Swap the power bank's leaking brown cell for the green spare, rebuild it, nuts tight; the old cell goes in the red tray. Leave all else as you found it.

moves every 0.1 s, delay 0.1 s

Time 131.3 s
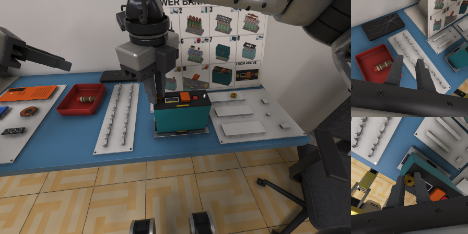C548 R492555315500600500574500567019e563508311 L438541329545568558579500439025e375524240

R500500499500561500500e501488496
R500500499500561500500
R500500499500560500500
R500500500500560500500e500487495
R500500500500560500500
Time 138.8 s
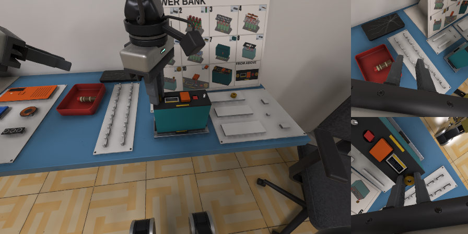C548 R492555315500600500445500417018e563492304 L438541329545568558579500439025e375524240

R500500500500560500500
R500500500501561500500
R500500500501561500500
R500500500500560500500e492482486
R500500500500560500500
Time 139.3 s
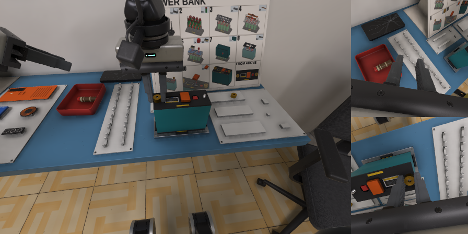C548 R492556315500600500400500502018e561484299 L438541329545568558579500439025e375524240

R500500500500560500500
R500500500500560499500
R501500500500560499500
R501500500500556500500
R501500500500535500500
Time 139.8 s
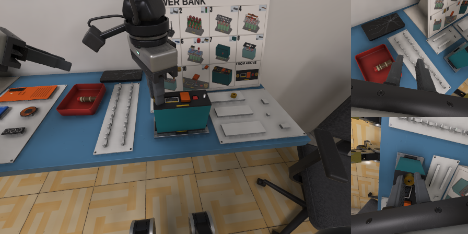C548 R492556315500600500467500595018e554474289 L438541329545568558579500439025e375524240

R500500500500513500500
hold
hold
R501500500500475499510
R501500500500450500500
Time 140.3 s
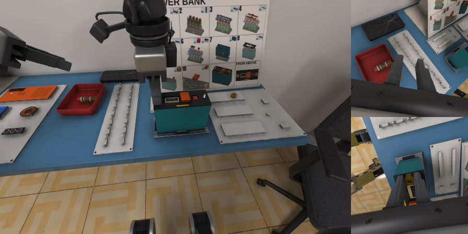C548 R492556315500600500484500599018e554474290 L438541329545568558579500439025e375524240

R500500500500440500500
R499500500500440500500
R499500500500440500500e508514513
R500500500500440500500
R500500500500440500500
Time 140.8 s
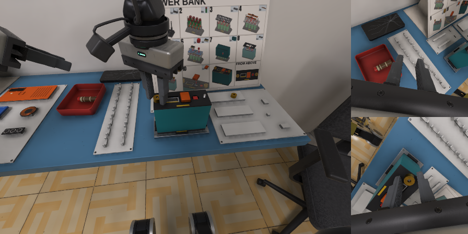C548 R492555315500600500405500531028e560483298 L438541329545568558579500439025e375524240

R500501500500440500500
R500500500500440500500
R500500500500440500500
R500500500500440500500e504514508
R500500500500440500500
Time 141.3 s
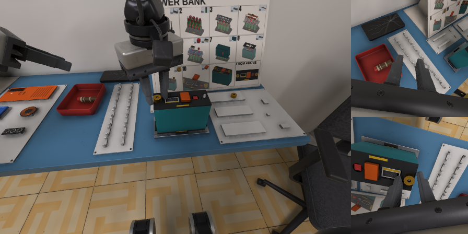C548 R492556315500600500430500429028e563492304 L438541329545568558579500439025e375524240

R500500500500440499500
R500500500500440500500
R500501500499440500500e502513507
R500501500500440500500
R500500500500440500500
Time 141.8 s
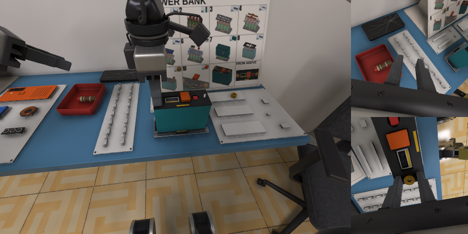C548 R492556315500600500533500406028e564499308 L438541329545568558579500439025e375524240

R500500500500440500500
R500500500500440499500
R500500500500440499500e499509503
R499500500500440500500
R500500500500440500500
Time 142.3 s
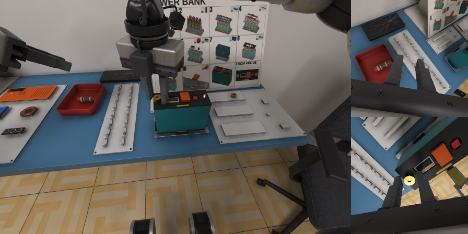C548 R492555315500600500599500487028e564506310 L438541329545568558579500439025e375524240

R500500500500440500500
R500500500500439499500
R500500500500439499500e499506502
R500500500500444500500
R500500500500465500500
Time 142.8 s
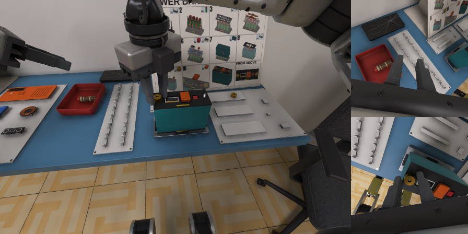C548 R492555315500600500555500583028e563511312 L438541329545568558579500439025e375524240

R500501500500487500500
hold
R500500500
R500500500500504500472
R500500500500525500500
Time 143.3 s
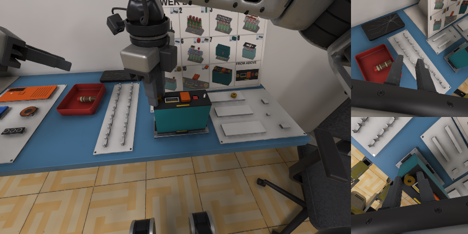C548 R492556315500600500537500593028e563511312 L438541329545568558579500439025e375524240

R500500500500547500500
R500500500500558500500
R500500500500560500500e500489497
R500500500500560500500
R500500500500560500500
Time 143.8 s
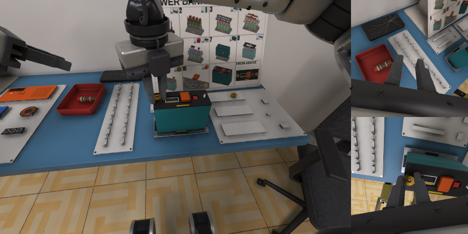C548 R492556315500600500592500539018e563508311 L438541329545568558579500439025e375524240

R500500500500561500500e501487495
R500500500500561500500
R500500500500560500500
R500500500501560500500
R500500500501560500500e499486494
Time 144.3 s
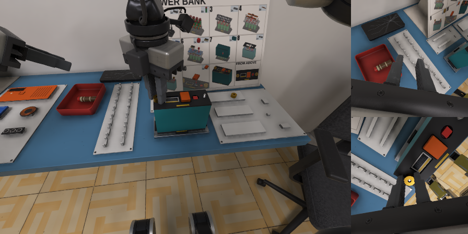C548 R492556315500600499576500435018e564502309 L438541329545568558579500439025e375524240

R500500500500556500500
R500500500500536500500
hold
hold
hold
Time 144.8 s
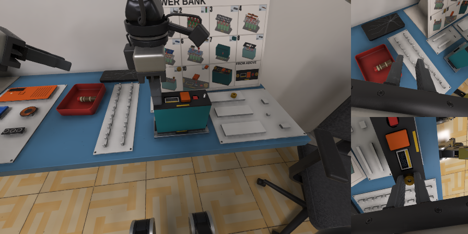C548 R492556315500600500510500400018e563497307 L438541329545568558579500439025e375524240

R500500500500519500500
R500500500500539500500
R500500500501547500500e498486493
R500500500501545500500
R500500500500492500500
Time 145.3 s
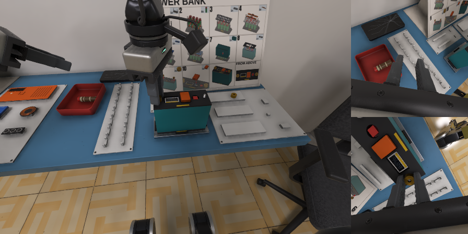C548 R492556315500600500459500409018e563493305 L438541329545568558579500439025e375524240

hold
hold
hold
hold
R500500501500518500500
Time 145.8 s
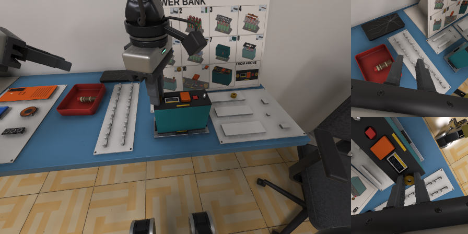C548 R492556315500600500472500404017e563495306 L438541329545568558579500439025e375524240

R500500501500537500500
R500500499500546500500
R500500500500489500500
hold
R500500501
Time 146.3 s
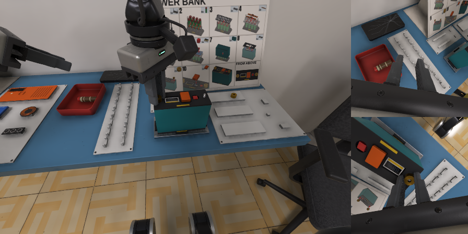C548 R492556315500600500456500410018e563495306 L438541329545568558579500439025e375524240

hold
hold
R500500501500499500515
R500500501500499500512
hold
hold
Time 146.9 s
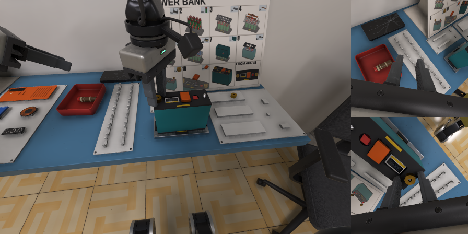C548 R492556315500600500457500410030e563495306 L438541329545568558579500439025e375524240

R501497500
R503489501
R508483504
R520485511
R532491517e527498495
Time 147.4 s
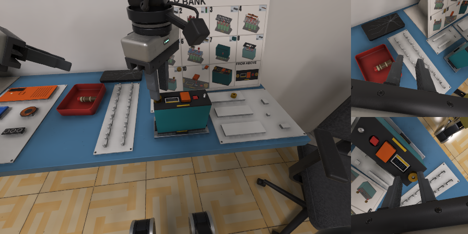C548 R496550318500600500458500409030e567493305 L438541329545568558579500439025e375524240

R543496523
R548499526
R551502527
R551502527
R551501527
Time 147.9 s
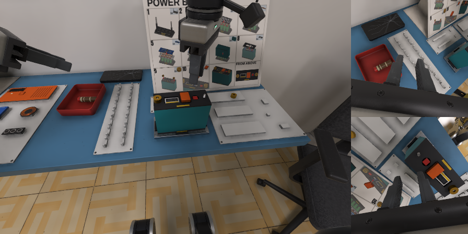C548 R521550331500600500458499409030e587498301 L438541329545568558579500439025e375524240

R551502528
R550504528e525509489
R548510526e521509490
R543522523
R536534520
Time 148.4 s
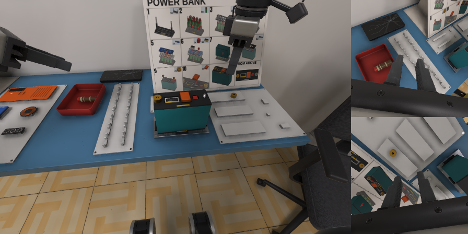C548 R545553344500600500458500409030e598502297 L438541329545568558579500439025e375524240

R524541514
R513541507
R506531503501500500500
R502519501
R500508500
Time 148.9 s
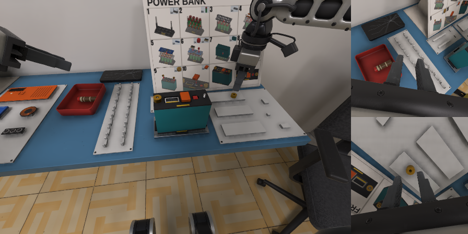C548 R554572349500600500458500409030e604512297 L438541329545568558579500439025e375524240

R500502500
hold
R500500500
R500502500500500500503
R500509499
R500515498500500500497
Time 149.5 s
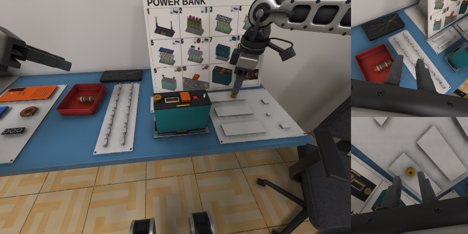C548 R555574349500600500458500409033e604513297 L438541329545568558579500439025e375524240

R500517498
R500514499
R500507499
hold
hold
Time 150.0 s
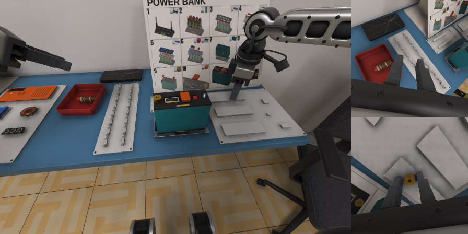C548 R555580349500600500458500409028e604516297 L438541329545568558579500439025e375524240

R500500500
hold
hold
R500500500500500500472
hold
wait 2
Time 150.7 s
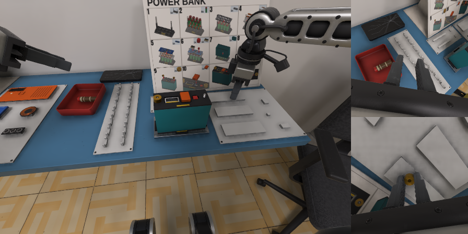C548 R555580349500600500458500409017e604516297 L438541329545568558579500439025e375524240

R500498500
R500490500500498500500
R500479500500492500500
R500465500500481499500e498485497
R499453500500469499500e496481497
R496445497500459500500e495480497
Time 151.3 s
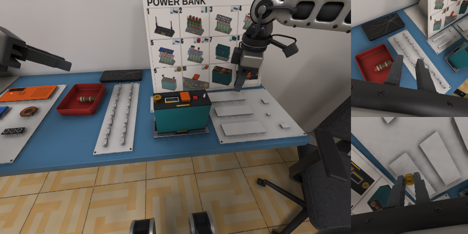C548 R554566349500600501483501401017e604510296 L438541329545568558579500439025e375524240

R492445493499451500500
R487455488499446499500
R481469484500444499500
R477483480500443500500
R473492476499443500500e494497503
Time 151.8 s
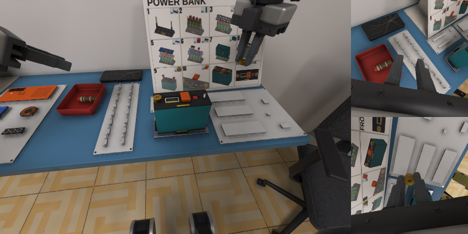C548 R546545341500600501573501431017e601504296 L438541329545568558579500439025e375524240

R471499475499443500500e493497504
R470500474500443500500
R470501474500444500500
R470502474499444500500
R470502474499443499500e485500510
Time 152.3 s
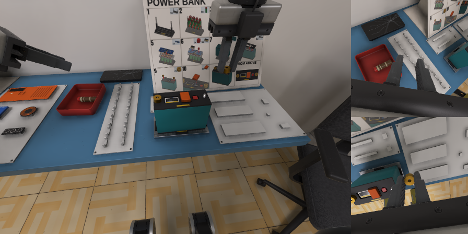C548 R532545329500600501598500519017e597504298 L438541329545568558579500439025e375524240

R473501475500447499500e485500509
R478500480500458500500e487500507
R485501487499472500500
R493501494499486500500
hold
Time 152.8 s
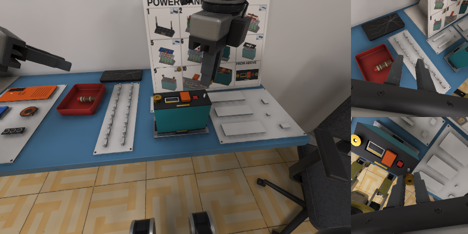C548 R521546318501600500557500582017e590504303 L438541329545568558579500439025e375524240

hold
hold
R500508501500497500500
R500517501500494500500
R501519501500495501500
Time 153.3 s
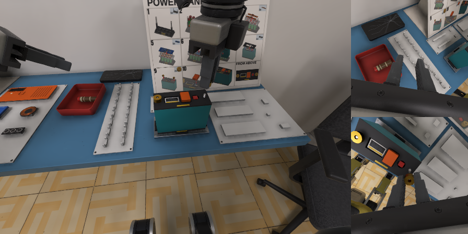C548 R521549319500600500553500585017e590506304 L438541329545568558579500439025e375524240

R501516500
R500512500500499500500
R499509500
hold
hold
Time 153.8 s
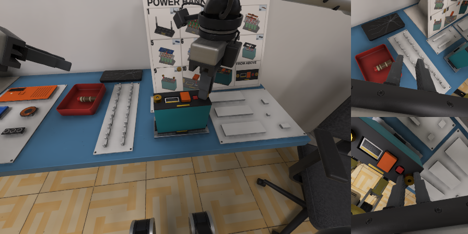C548 R521555319500600500551500586017e591510304 L438541329545568558579500439025e375524240

R500501500501525500500e501495498
R500501500501550500500
R500501500500560500500e501489496
R500501500500560500500
R500501500500560500500
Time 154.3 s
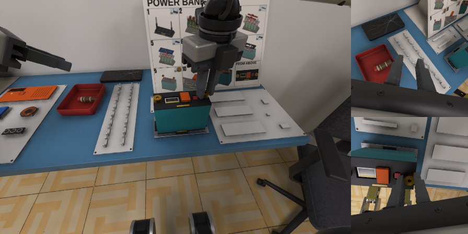C548 R521555319500600500597500523017e591506303 L438541329545568558579500439025e375524240

R500501500500560500500e500491496
R500501500500560500500
R500501500500560500500e499488495
R500501500500560500500
R500501500501560500500
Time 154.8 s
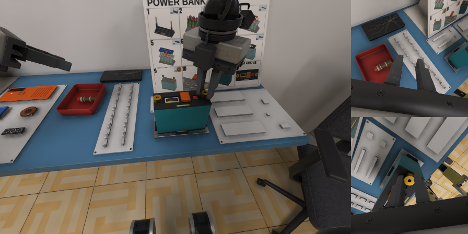C548 R521555319500600500564500423017e590500301 L438541329545568558579500439025e375524240

R500501500501561500500e499487494
R500501500500561500500
R500501500500560500500
R500501500501560500500e497487493
R500501500501560500500
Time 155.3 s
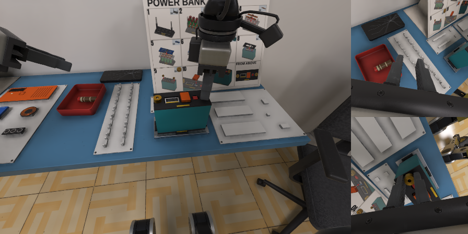C548 R521555319500600500459500409017e589494297 L438541329545568558579500439025e375524240

R500501500501560500500e496485492
R500501500500560500500
R500501500500560500500
R500501500501560500500e493484491
R500501500501560500500
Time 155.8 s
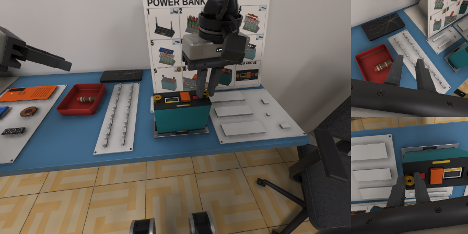C548 R521555319500600500400500496017e587486293 L438541329545568558579500439025e375524240

R500501500500560500500
R500501500500561500500e490483489
R500501500500561500500
R501501500500560500500e492488491
R501501500500560500500e494491494
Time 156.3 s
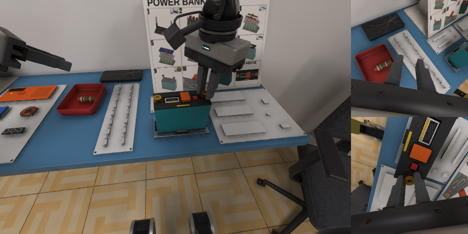C548 R521555319500600500452500588017e582478288 L438541329545568558579500439025e375524240

R501501500500556500500
R501501500500535500500
R501501500500513500500
hold
hold
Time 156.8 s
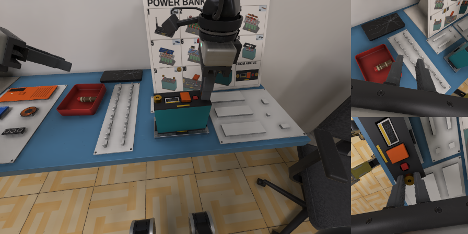C548 R521555319500600500505500600017e580475286 L438541329545568558579500439025e375524240

R500500500500500500500
hold
hold
hold
R501501500500474500514
R501501500500450500511
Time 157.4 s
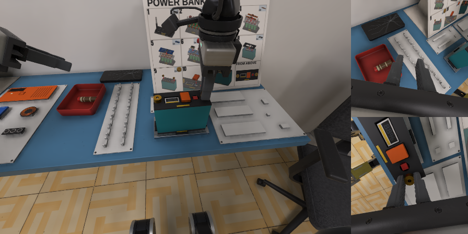C548 R521555319500600500491500600022e581476287 L438541329545568558579500439025e375524240

R501501500500440500500
R499500500500440500500
R499500500500440500500
R500500500500440500500e507513508
R500500500500440500500
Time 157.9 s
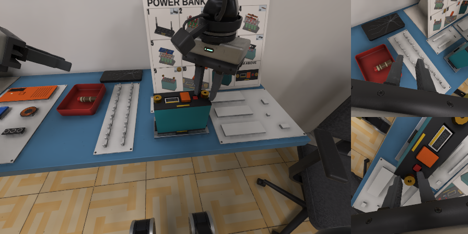C548 R521555319500600500407500536028e587485293 L438541329545568558579500439025e375524240

R500500500500440500500
R500500501500440500500
R500500500500440500500e505513507
R500500500500440500500
R500500500500440500500
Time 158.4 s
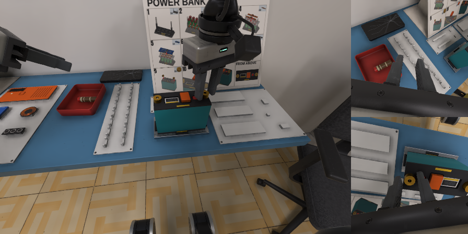C548 R521555319500600500426500432028e589493297 L438541329545568558579500439025e375524240

R500500500500440500500e503512505
R500500500500440500500
R500500500500440500500
R500500500500440500500e501510505
R500500500500440500500
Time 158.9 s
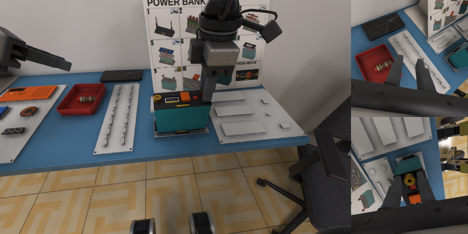C548 R521555319500600500528500404028e591500300 L438541329545568558579500439025e375524240

R500500500500439499500
R500501500500439499500e500510505
R499500500500440500500
R500500500500440500500
R500500500500440499500e500508503
